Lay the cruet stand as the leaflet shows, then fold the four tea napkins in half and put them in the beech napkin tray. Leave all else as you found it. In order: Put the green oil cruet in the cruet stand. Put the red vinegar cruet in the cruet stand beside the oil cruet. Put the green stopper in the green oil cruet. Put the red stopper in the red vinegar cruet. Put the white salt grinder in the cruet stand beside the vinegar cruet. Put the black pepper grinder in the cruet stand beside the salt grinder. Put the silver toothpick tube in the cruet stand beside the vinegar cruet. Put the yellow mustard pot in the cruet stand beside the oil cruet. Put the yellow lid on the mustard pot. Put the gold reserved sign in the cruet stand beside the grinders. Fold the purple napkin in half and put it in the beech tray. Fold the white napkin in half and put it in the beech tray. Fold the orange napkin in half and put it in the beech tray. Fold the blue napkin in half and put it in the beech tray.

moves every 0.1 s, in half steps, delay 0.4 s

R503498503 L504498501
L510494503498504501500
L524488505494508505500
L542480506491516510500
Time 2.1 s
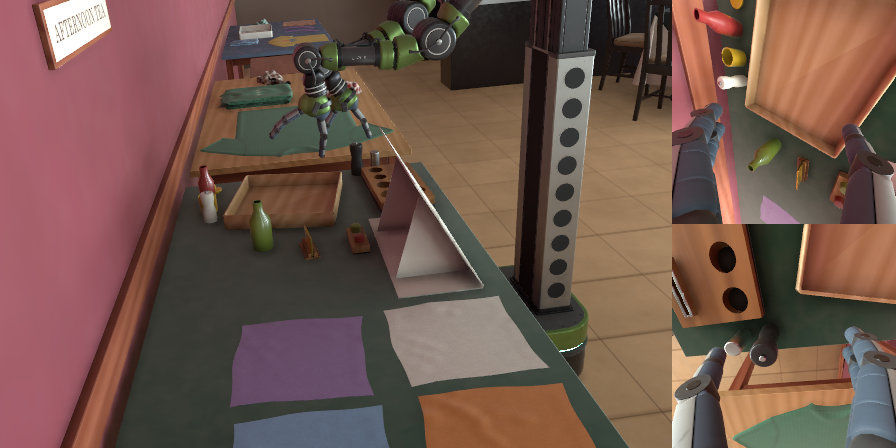C525 R501649733500600500401500490126t500425646i512574647m488574647e557567770 L467633674452588495587548509126t500575645i512426647m488426647e565570685

L562474508487524515500
L577466508485530516500
L585464508482532518500
L587462509480532519500
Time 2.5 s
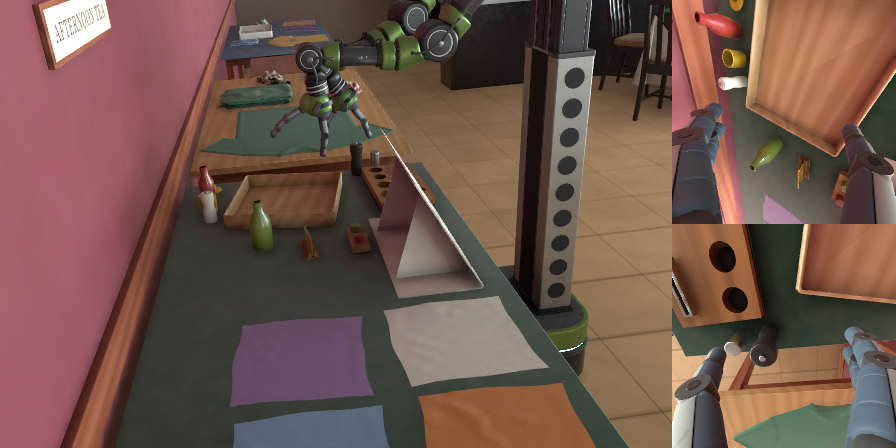C525 R501649733500600500401500490126t500425646i512574647m488574647e557567770 L469632675451587495587550505126t500575645i512426647m488426647e568574685

L586464511480534519500
L586464511480534519500
L586464511480534517500
L587464509481532515500
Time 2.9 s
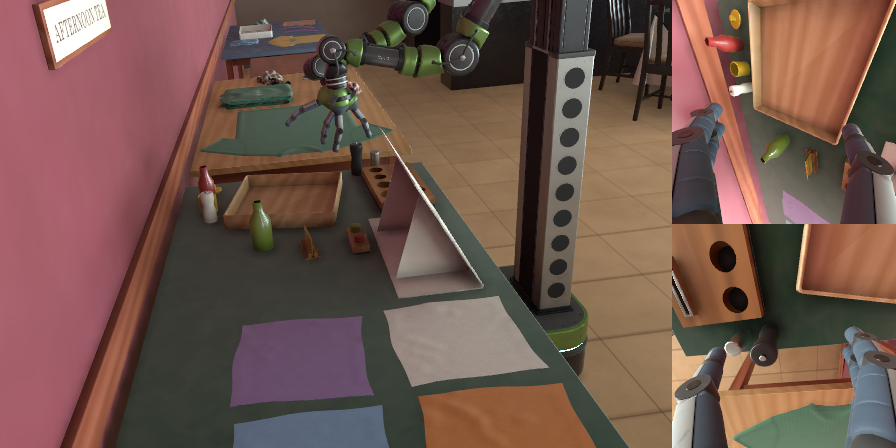C525 R501649733500600500401500490126t500425646i512574647m488574647e557567770 L481626676442581497581557486126t500575645i512426647m488426647e585585687

L590464506480532513500
L595464503479532508500
L600464500478530504500
L605464498477528500500
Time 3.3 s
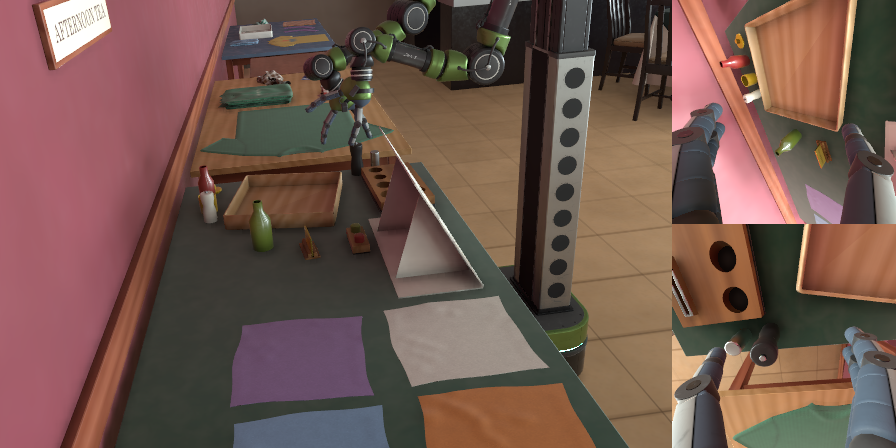C525 R501649733500600500401500490126t500425646i512574647m488574647e557566770 L495621678434575500570562465126t500575645i512426647m488426647e603591689

L610466495474526495500
L615466492474526490500
L617468491473524486500
L615470486473522484500
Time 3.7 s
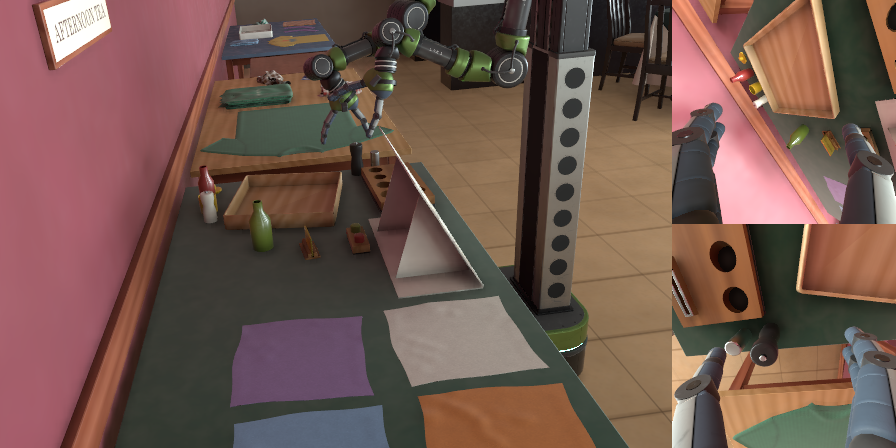C525 R501649733500600500401500490126t500425646i512574647m488574647e557566770 L508616678431573503562560449126t500575645i512426647m488426647e615594690

L611474478473520484500
R502498501 L603480464475518484500
L596484451477516485500
L586492434481512486500
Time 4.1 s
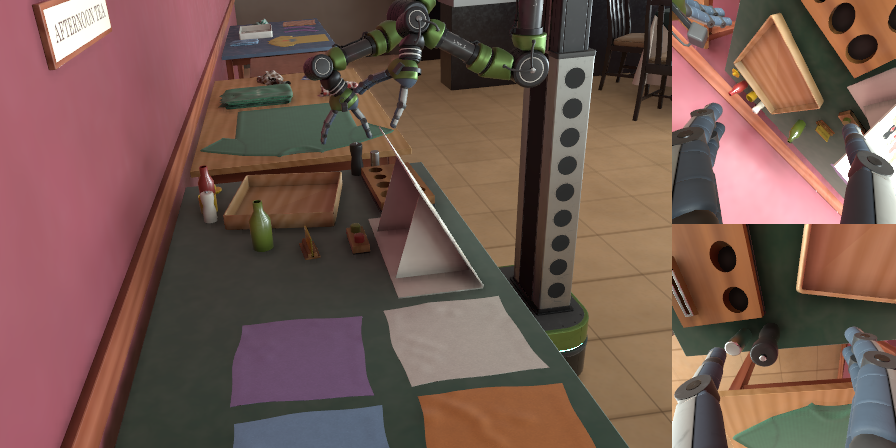C525 R501649733500600500401500490126t500425646i512574647m488574647e557566769 L528610676436577501555547431126t500575645i512426647m488426647e632595691

L578498421483508487500
L573504409483504487500
L568508403485502487500
L567510399485502487500
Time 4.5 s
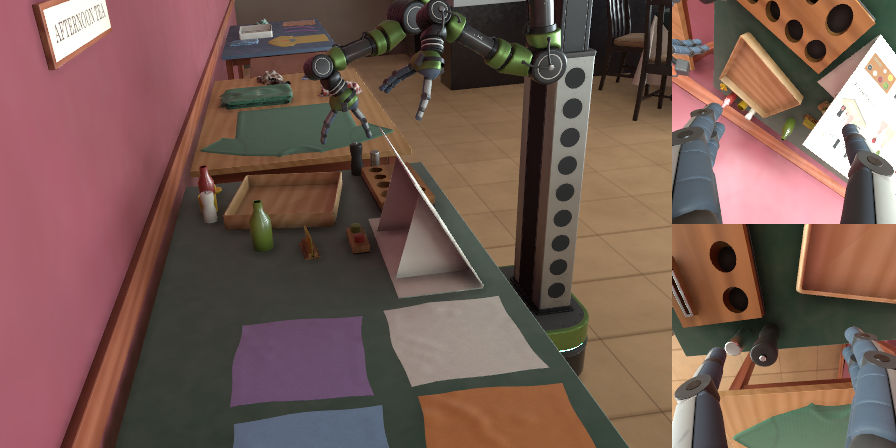C525 R501649733500600500401500490126t500425646i512574647m488574647e557566769 L544607669443582497551533421126t500575645i512426647m488426647e644594693

L565510398485502487500
L566510396485502487500
L564510396485502487500
L559510407486502490500
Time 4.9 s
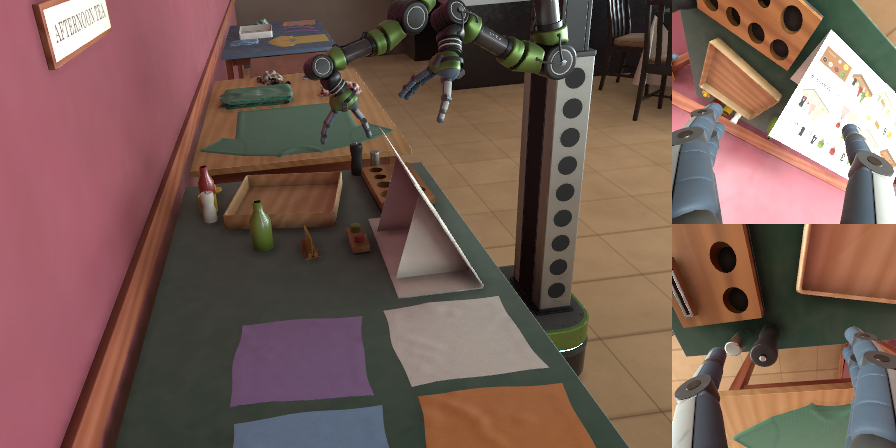C525 R501649733500600500401500490126t500425646i512574647m488574647e557566769 L555609654449586492551523417126t500575645i512426647m488426647e649592698

L548508422488502490500
L534506448
L519502470
hold
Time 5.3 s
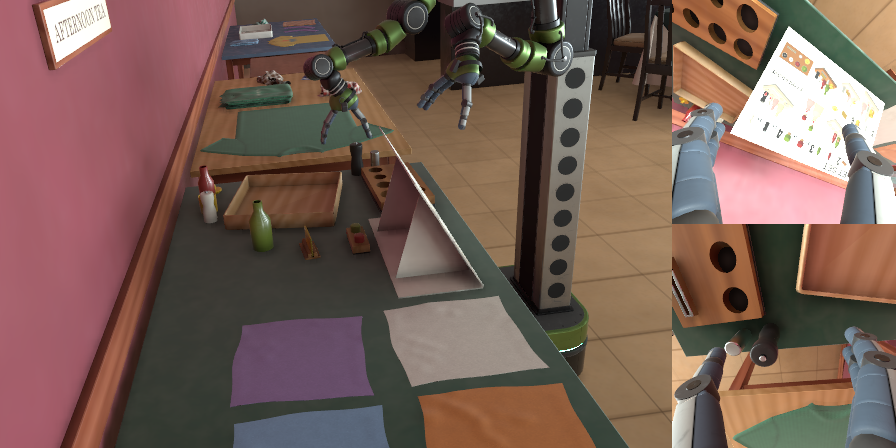C525 R501649733500600500401500490126t500425646i512574647m488574647e557566769 L564610639454588487551515415126t500575645i512426647m488426647e648592703

hold
hold
hold
hold
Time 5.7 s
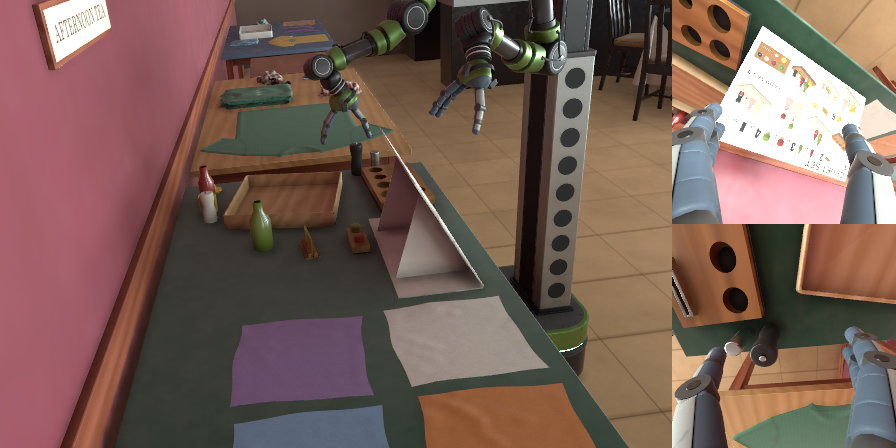C525 R501649733500600500401500490126t500425646i512574647m488574647e557566769 L569611630457589484551510414126t500575645i512426647m488426647e646592706

hold
L503498503
L503496503
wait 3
R503496503
R501486502e498486499 L501486502e501488498
R503470503e498470499 L501470502e501470498
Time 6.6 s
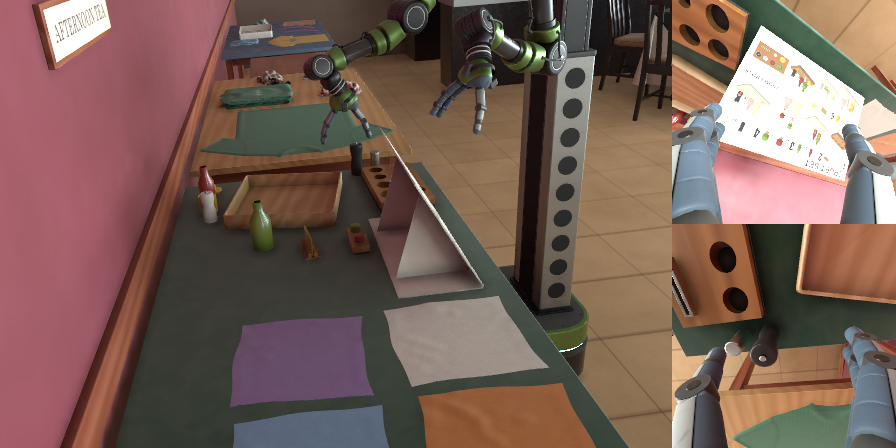C525 R501649733500600500401500490126t500425646i512574647m488574647e557566769 L569611630457589484551509414126t500575645i512426647m488426647e646592706

R502450501e498452499 L501450502e501454498
R504440501e500444500 L504440501e499446498
R504440501e498440499 L504440501e501444498
R503452503e496446499 L504452501e500450500
Re494462498 Le502466501
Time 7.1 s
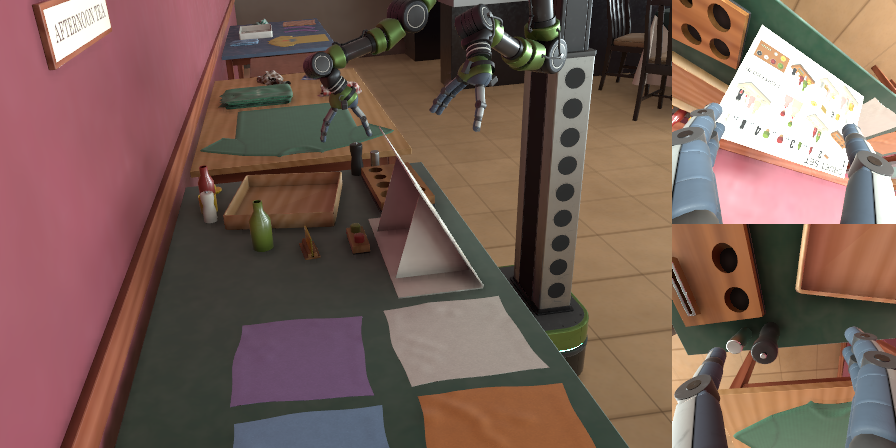C525 R501645733500600500401500490126t500425646i512574647m488574647e557563769 L569607630457589484551509414126t500575645i512426647m488426647e646589706

L501488502
hold
hold
hold
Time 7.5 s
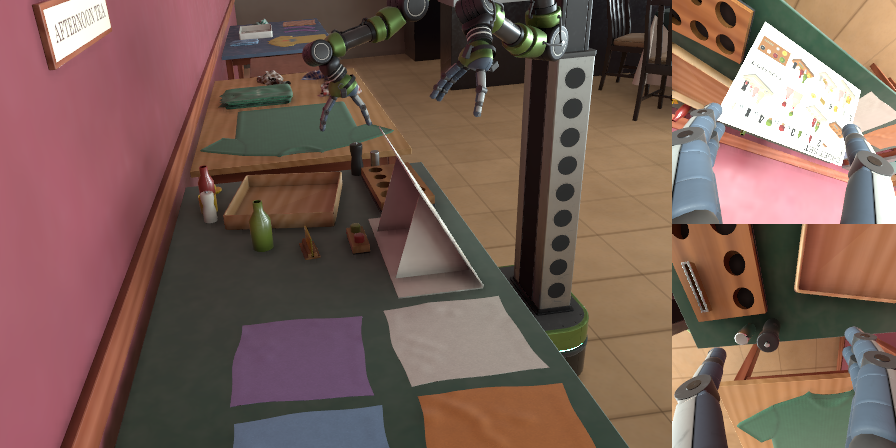C525 R501637733500600500401500490126t500425646i512574647m488574647e557555769 L569599630457589484551509414126t500575645i512426647m488426647e646580706

hold
hold
B500503500
B501510500
B502521500
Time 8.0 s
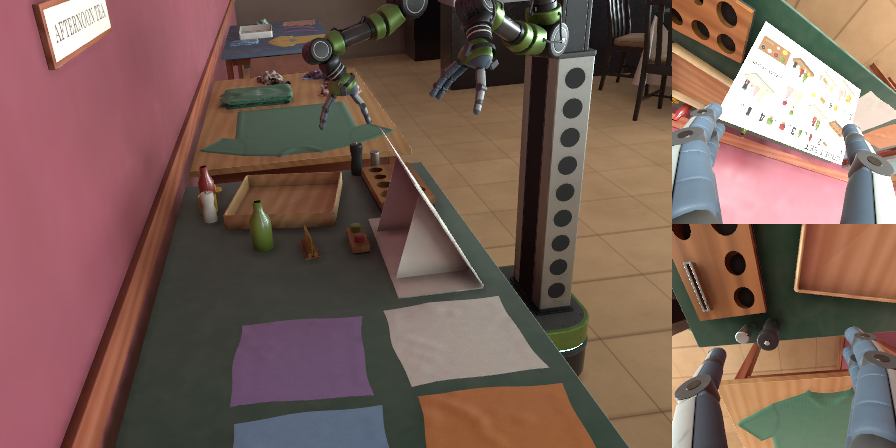C525 R501637733500600500401500490126t500425646i512574647m488574647e557554769 L569599630457589484551509414126t500575645i512426647m488426647e646580706

L502500494500500500500 B504532500
B505541500
B505549500
B505556500
B506560500
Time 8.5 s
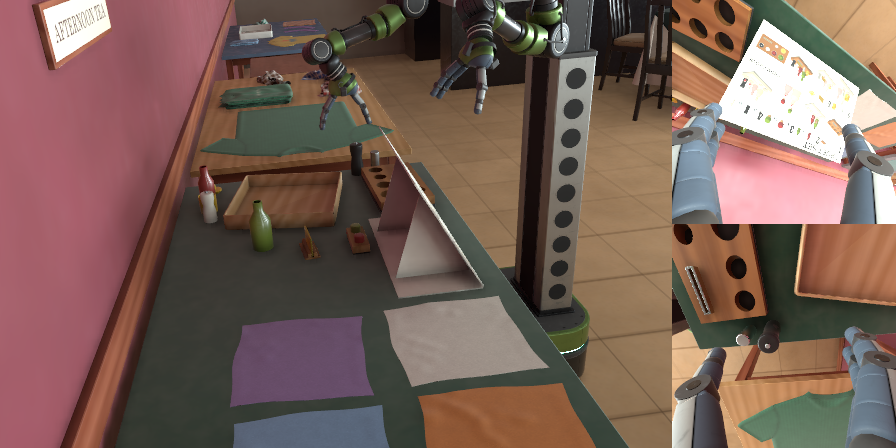C525 R501637729500600499401500490126t500425646i512574647m488574647e556554762 L569598626457589483551509414126t500575645i512426647m488426647e646580699

B507562501
B507563501
B506562500
L501500502 B506558500
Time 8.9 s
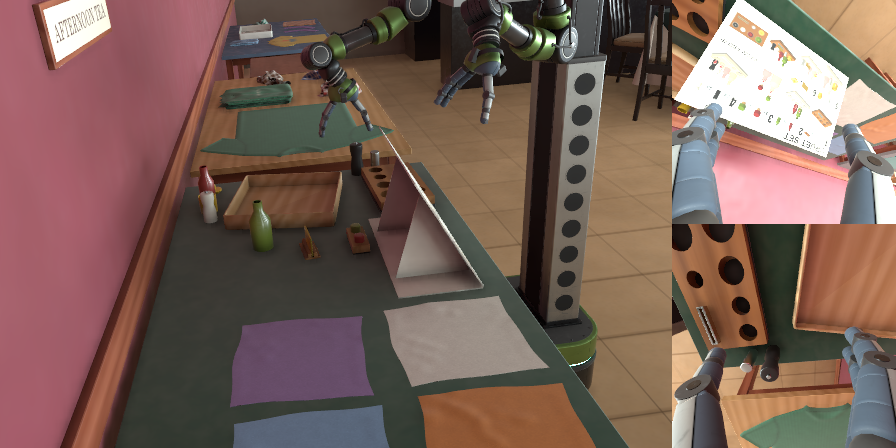C525 R501637707500600500401500490126t500425646i512574647m488574647e557554740 L569599604457589484551509414126t500575645i512426647m488426647e646580677

B505552500
B505545500
B504537500
B503528500
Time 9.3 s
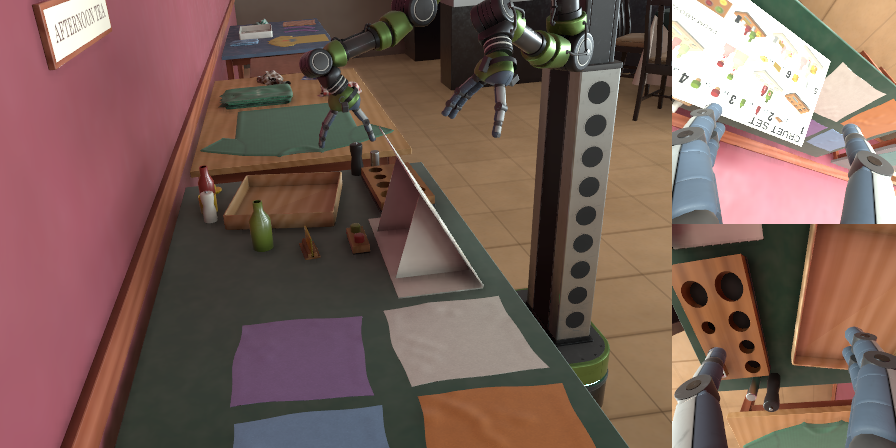C525 R501637681500600500401500490126t500425646i512574647m488574647e556554715 L569599578457589484551509414126t500575645i512426647m488426647e646580651

B501517500
B502506500
B507500500
B516499500
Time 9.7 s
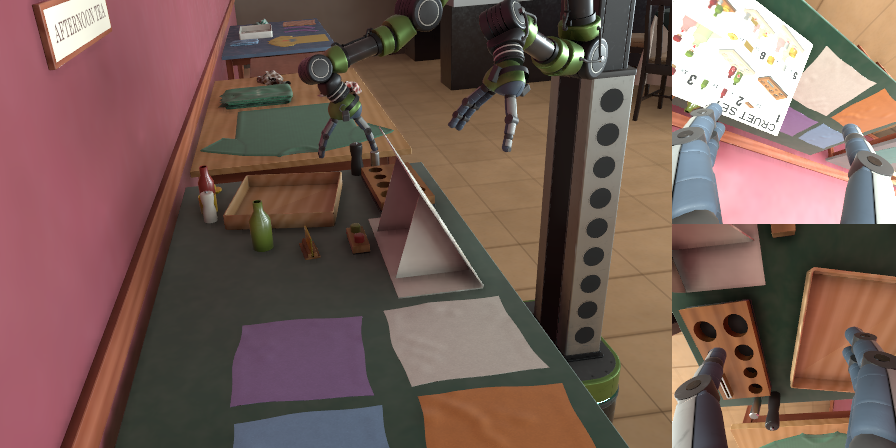C525 R501637664500600500401500490126t500425646i512574647m488574647e556554701 L569599561457589484551509414126t500575645i512426647m488426647e646580638

B526500500
B536500500
B544500500
B551501500
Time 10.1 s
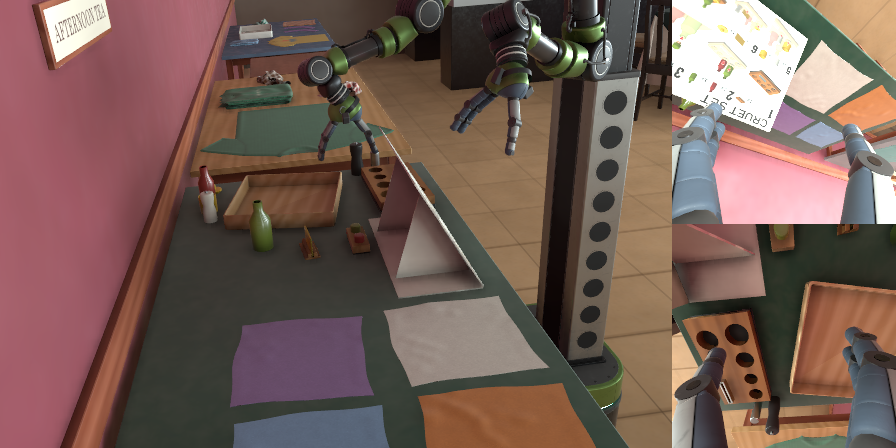C525 R500637661500600500401500490126t500425646i512574647m488574647e554554697 L569599558457589484551509414126t500575645i512426647m488426647e643580634

B555501499
B556500499
B556499499
B554500500
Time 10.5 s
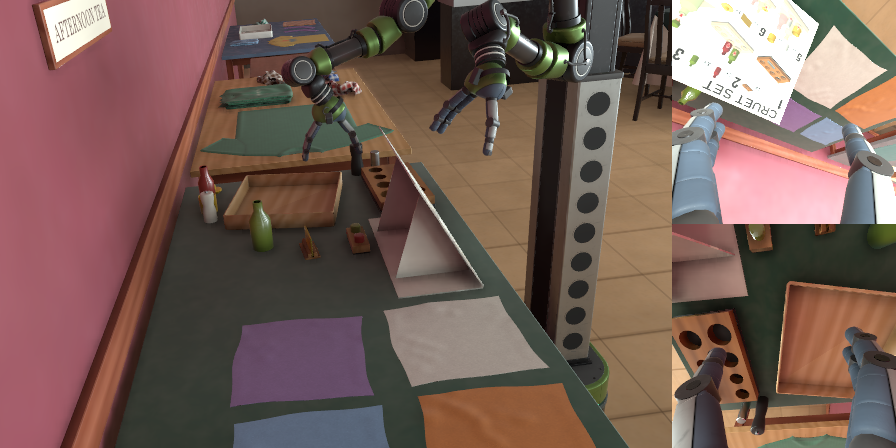C525 R488637659500600500401500490126t500425646i512574647m488574647e542554695 L556599557457589484551509414126t500575645i512426647m488426647e632580632

B550500500
B543500500
B535500500
B526500500
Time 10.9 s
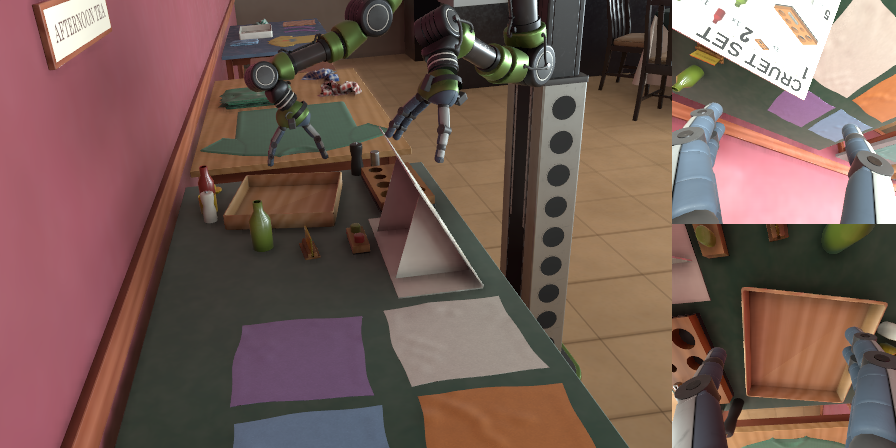C525 R461637657500600500401500490126t500425646i512574647m488574647e514554693 L529599554457589484551509414126t500575645i512426647m488426647e603580630

B516500500
hold
hold
hold
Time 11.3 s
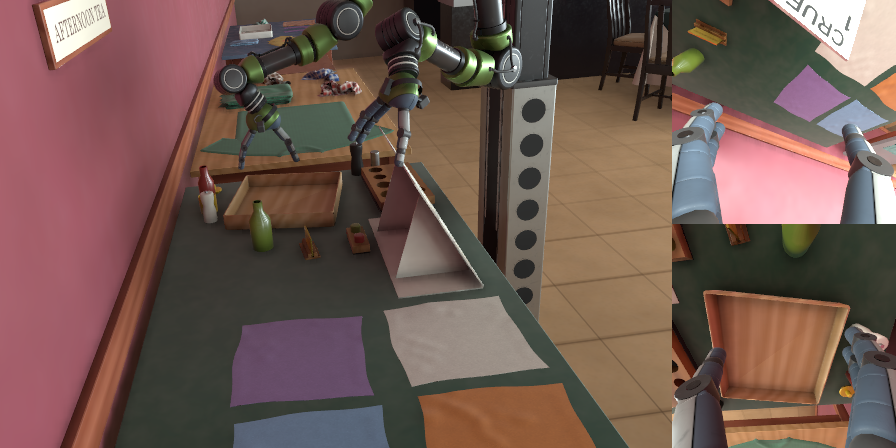C525 R445637655501600500401501490126t500425646i512574647m488574647e502554692 L513599552457589484551509414126t500575645i512426647m488426647e591580628

hold
hold
hold
hold
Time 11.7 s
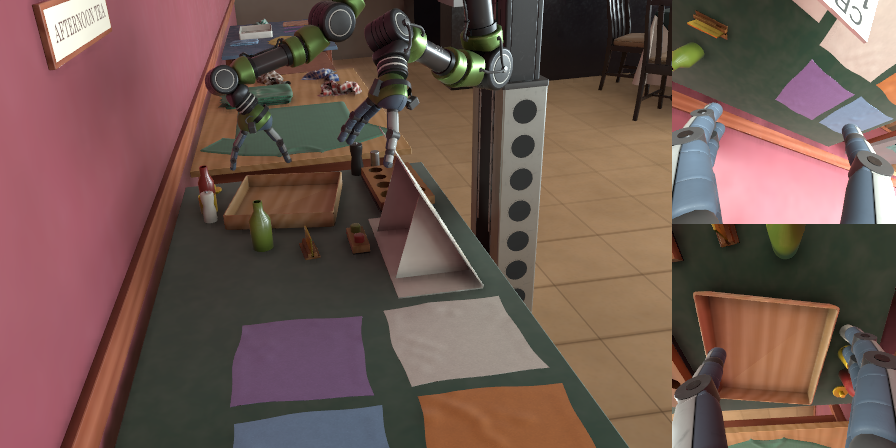C525 R442637655500600500401500490126t500425646i512574647m488574647e498555691 L511599552457589484551509414126t500575645i512426647m488426647e587580628

hold
hold
R506496500500506500500t500501500i500499500m500499500 L511498497500496500500
R506498495500514500500t500510500i500490500m500490500 L518498489500494500500
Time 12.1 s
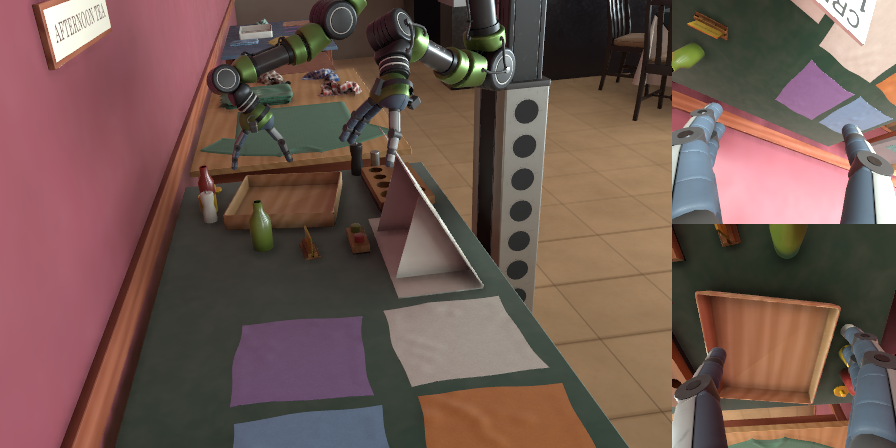C525 R442637655500600500401500490126t500425646i512574647m488574647e497554691 L510599552457589484551509414126t500575645i512426647m488426647e587580628

R503500488500526500500t500512500i500488500m500488500 L527498479500488500500
R503502482500534500500t500511499i500489499m500489499 L536498471500484500500
R506500481500540500500t500510499i500490499m500490499 L543498467500480500500
R508500479500542500500t500511500i500489500m500489500 L548498466500480500500
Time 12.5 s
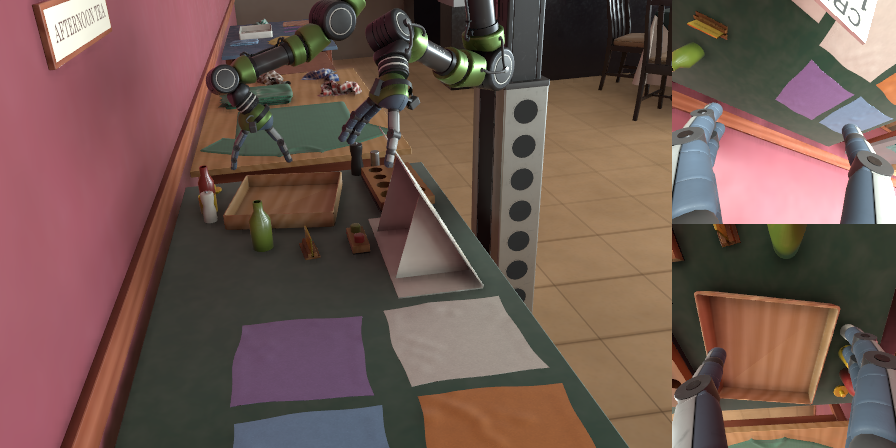C525 R442637655500600500400500490126t500425646i512573647m488573647e498554691 L510599552457589484551509414126t500575645i512426647m488426647e587580628

R508500479499544502500t500512500i500488500m500488500 L551498467498480499500
R508502479499544502500t500512500i500488500m500488500 L553498470498480499500
R508502479498544501500t500512500i500488500m500488500 L553498470498480499500
R506500479498544499500t500512500i500488500m500488500 L552498472500480500500
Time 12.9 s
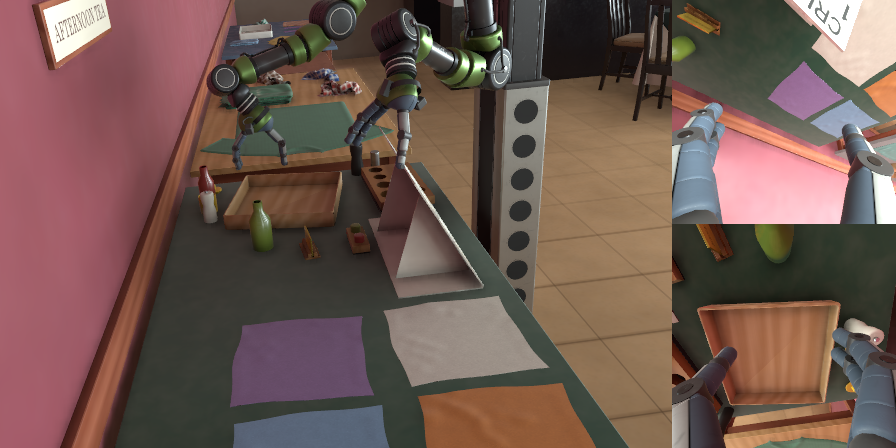C525 R443637652500600501400500509099t500441645i512557646m488557646e498555691 L516599547459589480559509419126t500575645i512426647m488426647e585580630

R506502479498542499500t500512500i500488500m500488500 L552498472500480500500
R506502479500542500500t500504500i500498500m500498500 L554498474500478500500
R506500479500542500500t500508499i500494499m500494499 L555498475500478500500
R508500479499544502500t500503500i500497500m500497500 L557498477498478499500
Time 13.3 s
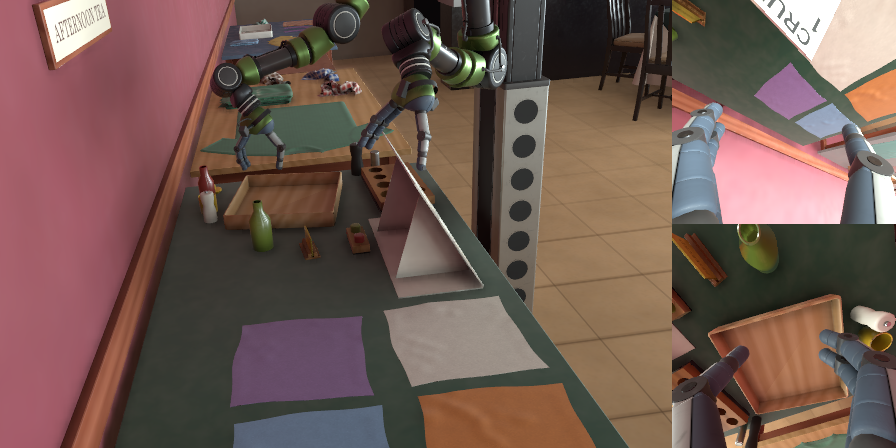C525 R444638648500600500406500533070t500456645i512543647m488543647e501558693 L524599541461589475567509426126t500575645i512426647m488426647e583580632

R509500478499544502500t500505500i500495500m500495500 L556498479498480499500
R507502477499544502500t500505500i500496500m500496500 L558498482498480499500
R505502474498544499500t500516496i500488498m500488498 L558498482500480500500
R502504473498542499500t500503500i500497500m500497500 L557498483500480500500
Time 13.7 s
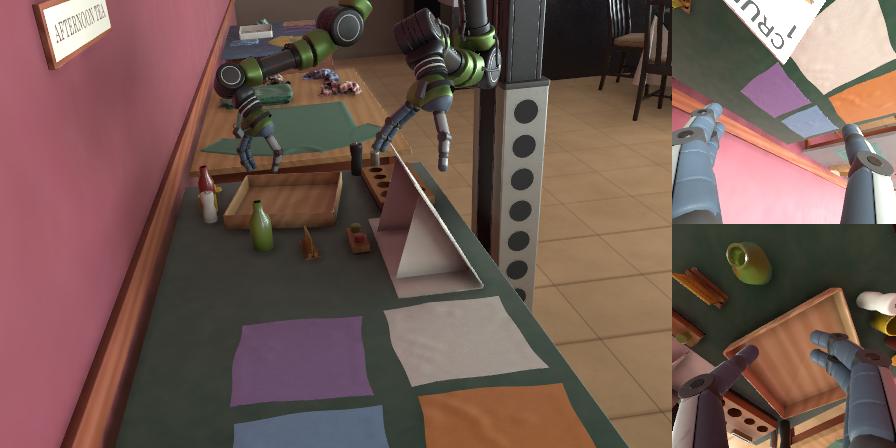C525 R444638644500600501416500554053t500465645i512535646m488535646e503560693 L532599537464589471575509435126t500575645i512426647m488426647e581580633

R500504471498542499500t500496501i500501501m500501501 L557498483500478500500
R500504471499542502500 L558500486500478500500
R498504470499544502500 L560498488501478498500
R499506468499544502500 L561498491501480498500
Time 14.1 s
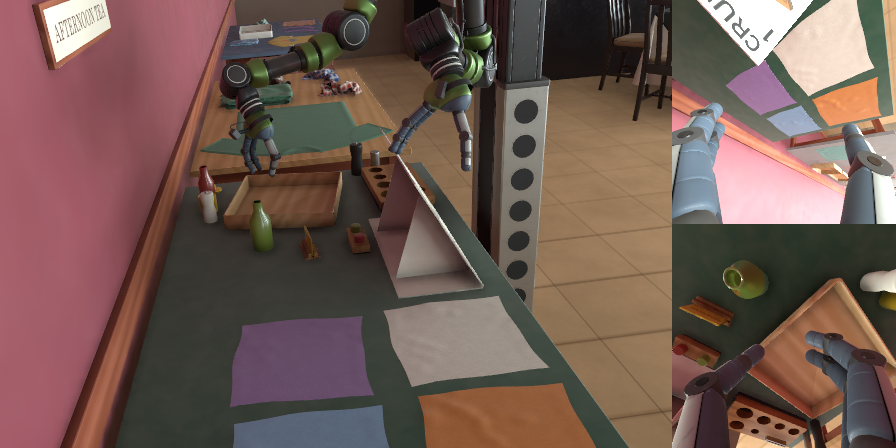C525 R445638641500600501430499571040t500472645i512529646m488529646e506562694 L540599534467589468581509442126t500575645i512426647m488426647e579580634

R497506468500544500500 L561498491498480499500
R497506468500542500500 L561498493498480499500
R495504467499542502500 L560498495498480499500
R495504467498542501500 L561498497500480500500
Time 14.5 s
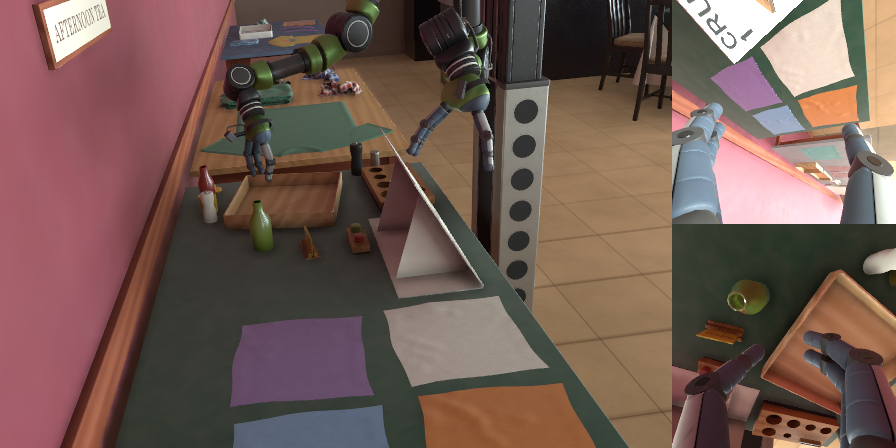C525 R444639635500600501451500587044t500469646i512530647m488530647e509564693 L550599531471589464588509453126t500575645i512426647m488426647e576580635

R498506466498544501500 L561498497500480500500
R497506468498544501500 L563498500500478500500
R497506468499544502500 L563498500501478498500
R497504468499544502500 L562498502501478498500
